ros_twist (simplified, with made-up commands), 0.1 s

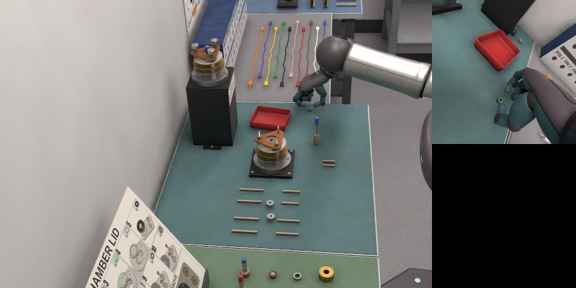R 491 -360 14, 0 0 -100, 99 16 0, 13, tips 18 27 106, 17 67 107, 7 44 74, -10 40 66, -22 39 59. Base. Camera 308 1378 1180, 23 -77 -60, -97 -23 -8

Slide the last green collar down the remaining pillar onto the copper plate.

twist: {linear: {x: 0.004, y: 0.000, z: -0.026}, angular: {x: 0.00, y: 0.00, z: 0.00}}
gripper: {position: 0.014}
thumb: {thumb_x: 0.000, thumb_y: 0.000, thumb_z: 0.000}
index: {index_x: 0.000, index_y: 0.000, index_z: 0.000}
middle: {middle_x: 0.000, middle_y: 0.000, middle_z: 0.000}
ring: {ring_x: 0.000, ring_y: 0.000, ring_z: 0.000}
little: {little_x: 0.000, little_y: 0.000, little_z: 0.000}
cmd_vel: {linear: {x: 0.000, y: 0.000}, angular: {z: 0.00}}
